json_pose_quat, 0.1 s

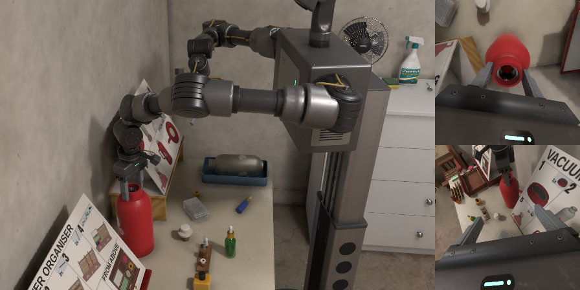R 462 -154 1224, 44 66 -61, 84 -55 1, 110. L 620 64 1084, 1 -1 -100, 59 81 0, 61. Base. Camera 525 1297 1955, -12 -86 -50, -99 13 1
{"right": {"position": [0.462, -0.154, 1.224], "rotation": [0.206, -0.788, -0.429, -0.391], "gripper": 0.110}, "left": {"position": [0.620, 0.064, 1.084], "rotation": [0.008, 0.312, 0.950, -0.002], "gripper": 0.061}, "base": [0.000, 0.000, 0.000]}

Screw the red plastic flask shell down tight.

{"right": {"position": [0.462, -0.154, 1.223]}, "left": {"position": [0.619, 0.065, 1.062], "rotation": [-0.002, 0.349, 0.937, -0.001], "gripper": 0.051}}
